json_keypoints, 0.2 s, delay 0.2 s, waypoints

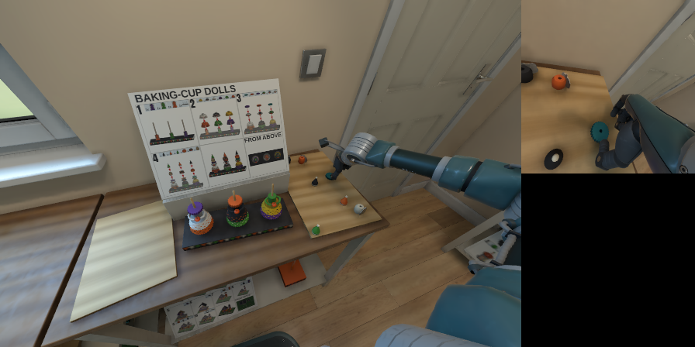R 565 -440 797, 6 8 -99, 79 -61 0, 29, tips 16 16 107, 16 77 108, 6 43 74, -10 40 66, -21 39 59. Base. Head -14 43. Camera 133 -26 1280, 71 -18 -69, -25 -97 0
{"arm": {"points": [557.0, -450.3, 916.7, 545.1, -425.6, 797.3, 584.1, -455.4, 797.4], "thumb": [16.1, 16.4, 106.7], "index": [16.1, 77.4, 107.8], "middle": [6.3, 43.5, 73.9], "ring": [-10.1, 40.1, 66.1], "little": [-21.5, 38.9, 59.3]}, "base": [0.0, 0.0, 0.000], "head": [-0.251, 0.752]}

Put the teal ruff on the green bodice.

{"arm": {"points": [557.3, -448.8, 898.1, 546.0, -424.0, 778.7, 584.9, -454.0, 778.9], "thumb": [16.0, 16.1, 106.6], "index": [16.0, 77.1, 107.8], "middle": [6.3, 43.5, 74.0], "ring": [-10.1, 40.8, 65.3], "little": [-21.2, 38.7, 59.1]}, "base": [-0.3, 0.7, 0.000], "head": [-0.248, 0.752]}
